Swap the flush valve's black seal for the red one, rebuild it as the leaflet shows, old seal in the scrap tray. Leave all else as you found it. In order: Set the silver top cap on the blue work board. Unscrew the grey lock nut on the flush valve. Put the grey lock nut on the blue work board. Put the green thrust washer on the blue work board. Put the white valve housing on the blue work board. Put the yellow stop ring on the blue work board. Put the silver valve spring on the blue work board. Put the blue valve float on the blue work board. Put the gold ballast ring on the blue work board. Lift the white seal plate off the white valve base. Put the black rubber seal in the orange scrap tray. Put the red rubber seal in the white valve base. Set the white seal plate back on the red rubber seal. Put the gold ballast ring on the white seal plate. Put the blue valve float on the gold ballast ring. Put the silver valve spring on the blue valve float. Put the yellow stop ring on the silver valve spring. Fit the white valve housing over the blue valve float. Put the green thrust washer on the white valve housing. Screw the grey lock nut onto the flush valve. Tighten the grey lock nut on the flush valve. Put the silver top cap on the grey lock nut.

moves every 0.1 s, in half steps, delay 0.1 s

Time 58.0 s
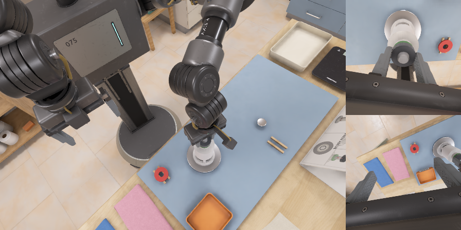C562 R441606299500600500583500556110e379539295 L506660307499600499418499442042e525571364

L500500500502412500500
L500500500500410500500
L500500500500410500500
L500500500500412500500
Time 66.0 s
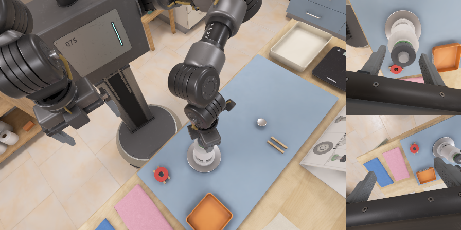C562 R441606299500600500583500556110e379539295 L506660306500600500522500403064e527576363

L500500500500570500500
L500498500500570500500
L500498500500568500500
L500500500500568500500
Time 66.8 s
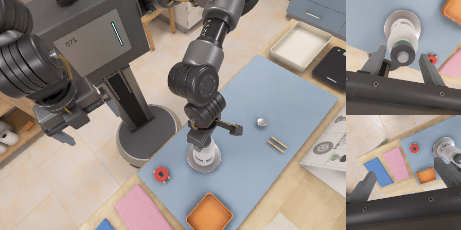C562 R441606299500600500583500556110e379539295 L506660307500600499435499424064e525572364

L500500500500568500500
L500498500500556500500
L500498500500534500500
hold
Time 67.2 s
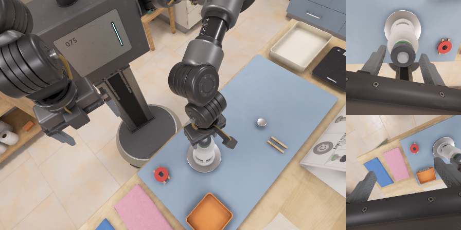C562 R441606299500600500583500556110e379539295 L506660307500600499410499457064e524570364

hold
hold
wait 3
L500500500500500500495
hold
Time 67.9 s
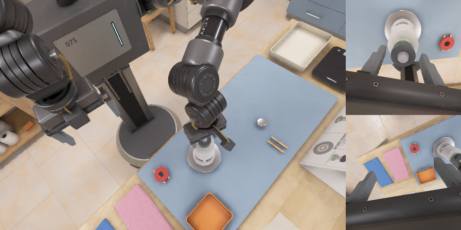C562 R441606299500600500583500556110e379539295 L506660307500600499409499459064e524570364

hold
L500500500500500500495
hold
L498500502500500500495
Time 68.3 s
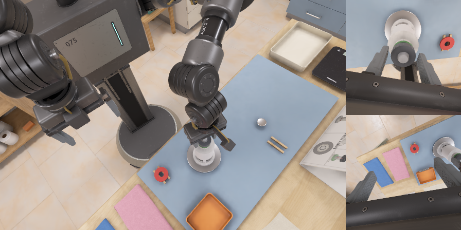C562 R441606299500600500583500556110e379539295 L506660307499600499409499459055e524570364

hold
L500500500500500500495
hold
L500500500500500500495
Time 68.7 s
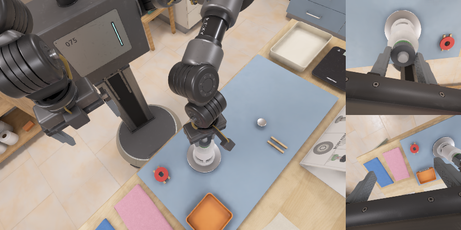C562 R441606299500600500583500556110e379539295 L506660307499600499409499459045e524570364

hold
L498500500500500500495
hold
L500500500500500500495
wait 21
L500500500500484500500
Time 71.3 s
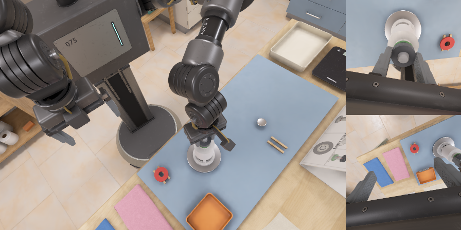C562 R441606299500600500583500556110e379539295 L506660307500600499409499459042e524570364

L500500500500454500500
L500500500500426500500
L500500500500412500500
L500498500500410500500
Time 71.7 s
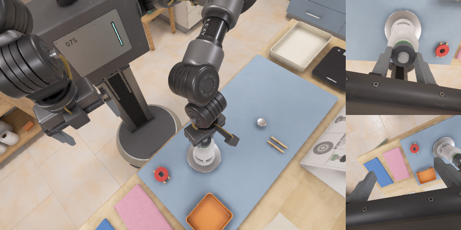C562 R441606299500600500583500556110e379539295 L506660307500600499427499431042e526573363

L500498500500410500500
L500500500500412500500
L500498500500412500500
L500498500500412500500
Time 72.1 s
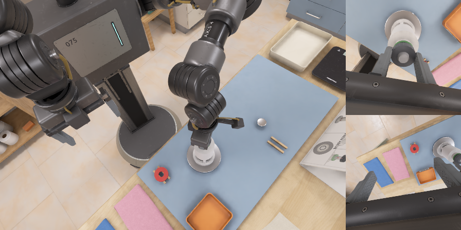C562 R441606299500600500583500556110e379539295 L506660307500600499479499402042e527576363

L500500500500412500500
L500498500500410500500
L500498500500410500500
L500498500500410500500
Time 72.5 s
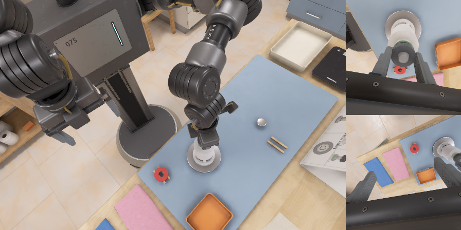C562 R441606299500600500583500556110e379539295 L507660306501600500538499407042e528580362

L500498500500412500500
L500500500500412500500
L500500500498412500500
L500498500498412500500
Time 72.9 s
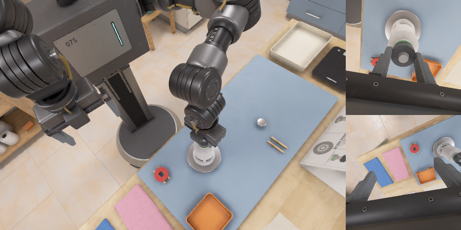C562 R441606299500600500583500556110e379539295 L507660306501600500583499445042e529583362

L500498500500412500500
L500500500500412500500
L500500500500410500500
L500500500500412500500
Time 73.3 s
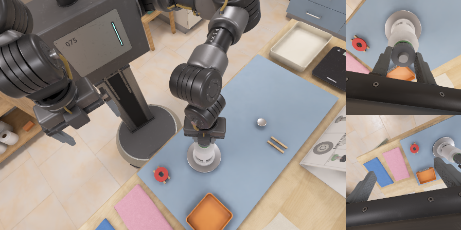C562 R441606299500600500583500556110e379539295 L507660307501600500600499501042e529583362

L500500500500426500500
L500500500500458500500
hold
hold
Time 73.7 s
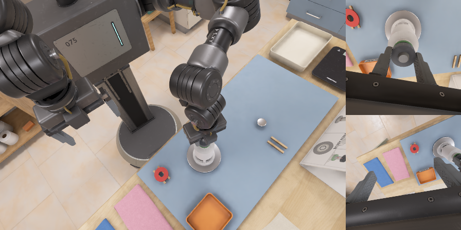C562 R441606299500600500583500556110e379539295 L507659307500600501591499541042e529583361

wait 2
L500498500
hold
L500496500e496488502
L500500500e500498500
hold
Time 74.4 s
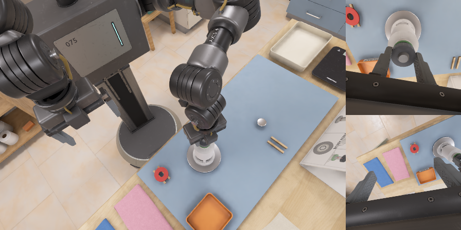C562 R441606299500600500583500556110e379539295 L507659307500600501591499541042e529582362

hold
hold
hold
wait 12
L500500500500500500522
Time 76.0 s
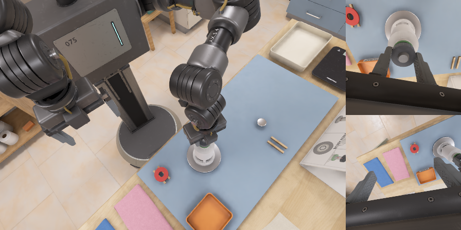C562 R441606299500600500583500556110e379539294 L507659307500600501591499541042e529583361

hold
hold
hold
hold
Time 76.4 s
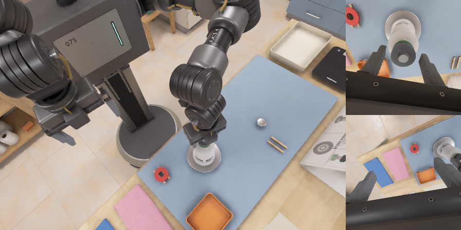C562 R441606299500600500583500556110e379539294 L507660307500600501591499541064e529583361

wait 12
L500500500500510500500
L500500500500534500500
L500500500500556500500
L500498500500566500500
L500498502500568500500
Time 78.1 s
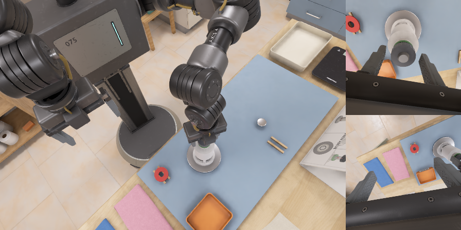C562 R441606299500600500583500556110e379539294 L507660306501600501599499517064e529582362

L500500502500568500500
L500500500500570500500
L500500500500568500500
L500500500500568500500
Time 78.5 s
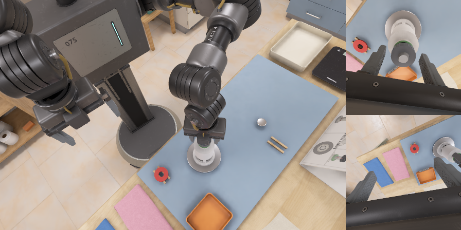C562 R441606299500600500583500556110e379539294 L507659306501600500596499471064e528580362

L500500500500568500500
L500498500500570500500
L500498500500568500500
L498500500500568500500
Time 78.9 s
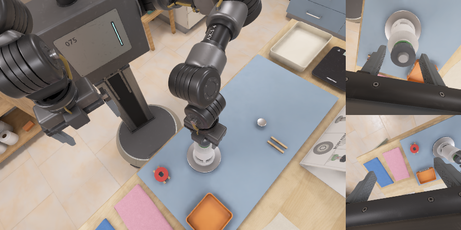C562 R441606299500600500583500556110e379539294 L507659307501600500572500431064e528578362

L498500500500568500500
L500500500500570500500
L500498500500568500500
L500500500500568500500
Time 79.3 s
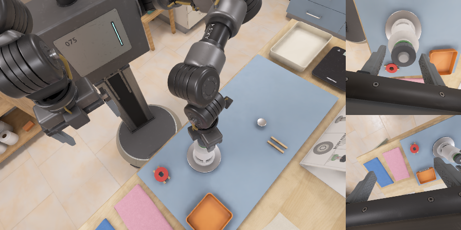C562 R441606299500600500583500556110e379539294 L506659306500600500534500406064e527576363

L500500500500568500500
L500500500500570500500
L500500500500570500500
L500500500498568500500
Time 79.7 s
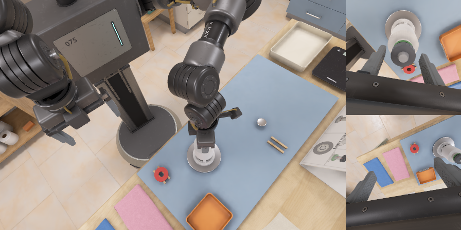C562 R441606299500600500583500556110e379539294 L506660307500600500488500401064e526574363

L500498500498568500500
L500498502500568500500
L498500502500568500500
L498500500500570500500
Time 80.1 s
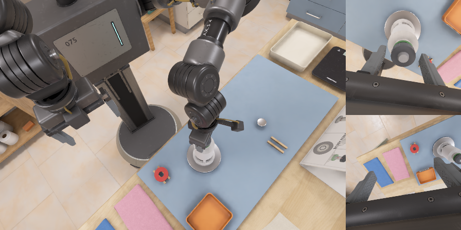C562 R441606299500600500583500556110e379539294 L506659307500600499445499417064e526572363

L500500500500568500500
L500498500500568500500
L502500500500558500500
L500500500500536500500
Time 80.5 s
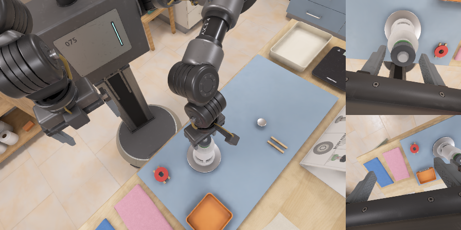C562 R441606299500600500583500556110e379539294 L506659307500600499414499450064e525570364

hold
L500500500
hold
hold
hold
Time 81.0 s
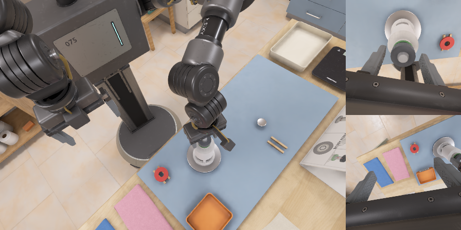C562 R441606299500600500583500556110e379539294 L506660307500600499409499459064e524570364

hold
L500500500500500500495
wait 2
L500498500500500500495
hold
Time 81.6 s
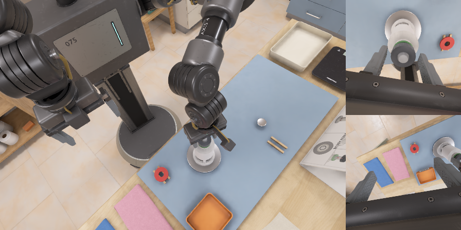C562 R441606299500600500583500556110e379539294 L506660307500600499409499459055e524570364

L500500500500500500495
hold
L500500500500500500495
hold
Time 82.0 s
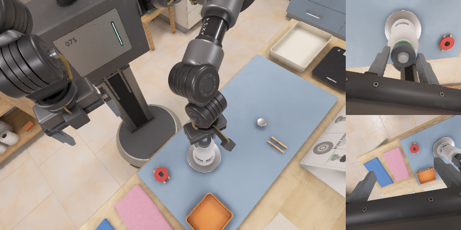C562 R441606299500600500583500556110e379539294 L507660307500600499409499459045e524570364

L500498500500500500495
hold
L500500500500500500495
hold
L500500500500500500495
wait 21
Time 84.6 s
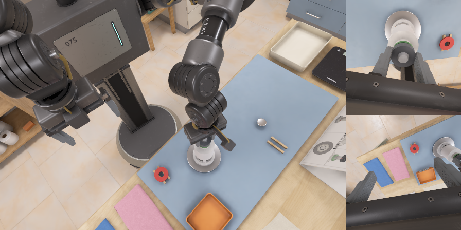C562 R441606299500600500583500556110e379539294 L507660307499600499409499459042e524570364

L500500500500488500500
L500500502500458500500
L500500502500428500500
L500500502500412500500
